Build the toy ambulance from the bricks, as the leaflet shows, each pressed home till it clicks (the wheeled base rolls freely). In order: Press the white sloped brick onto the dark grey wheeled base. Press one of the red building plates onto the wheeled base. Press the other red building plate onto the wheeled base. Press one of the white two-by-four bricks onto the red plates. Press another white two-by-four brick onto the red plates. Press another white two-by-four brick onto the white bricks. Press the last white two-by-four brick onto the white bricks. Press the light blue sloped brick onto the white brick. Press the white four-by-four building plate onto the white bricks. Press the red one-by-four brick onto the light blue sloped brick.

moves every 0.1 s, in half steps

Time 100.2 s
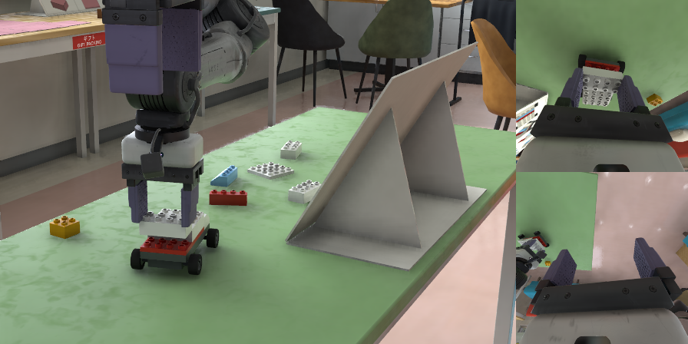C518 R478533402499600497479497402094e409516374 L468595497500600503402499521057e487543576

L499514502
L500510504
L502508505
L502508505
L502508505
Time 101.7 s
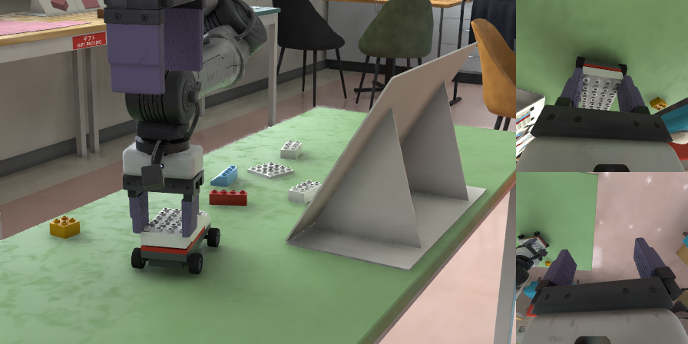C518 R478533402500600497479497402094e409516374 L469599498500600503402500521057e486544578

L497528503
L498526504
L498528505
hold
hold
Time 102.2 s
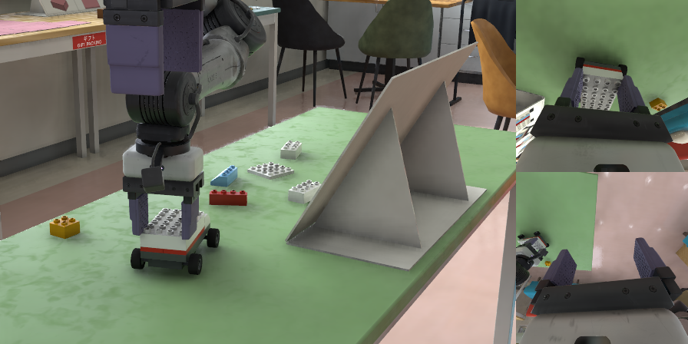C518 R478533402500600497479497402094e409516374 L468600498500600503402499521057e486544577

L497522507
L497516507
L498510505
L498506505
L498504504
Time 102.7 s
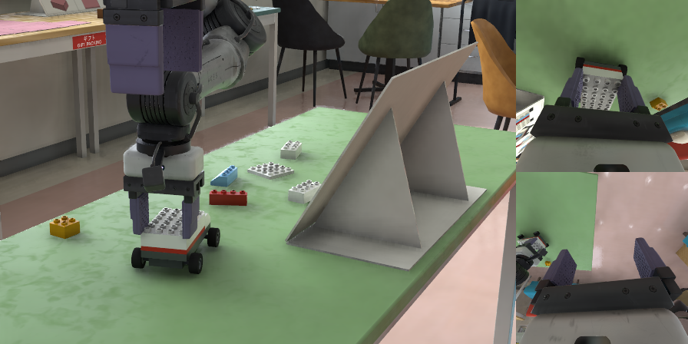C518 R478533402500600497479497402094e409516374 L469600499500600503402499521057e486544578

hold
hold
hold
L497504501500500500515
L497504501500500500508
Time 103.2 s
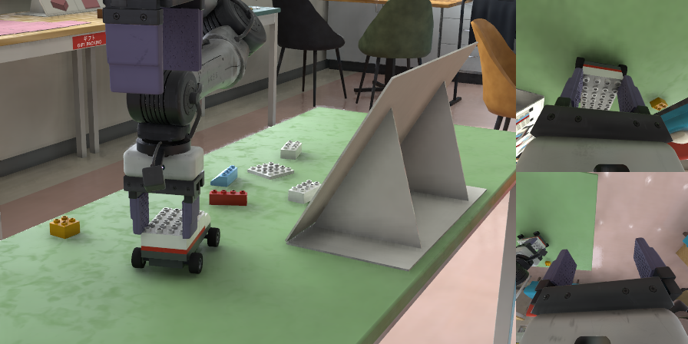C518 R478533402500600497479497402094e409516374 L469600499500600503402499521057e486544578

hold
hold
hold
hold
L497502503
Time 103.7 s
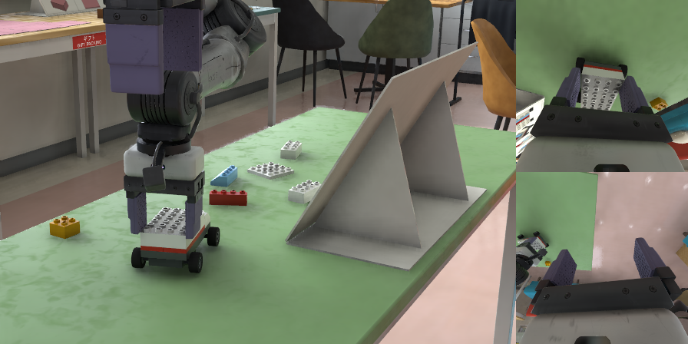C518 R478533402500600497479497402094e409516374 L469600499500600503402499521064e486544578

L497496503
L502488510500504500500
L513476519500512500500
L527476537500524500511
L540480553500540500500
